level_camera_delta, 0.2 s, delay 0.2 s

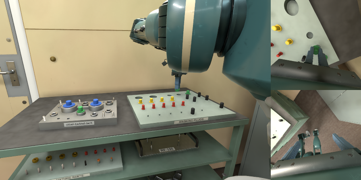R 584 44 437, 0 100 0, 94 0 -35, 110. L 244 224 804, 0 100 0, 54 0 84, 16. Base. Camera 292, 0 29 96, 100 1 0

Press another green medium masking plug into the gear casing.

R499500500 L419461471500500500485 B500500500
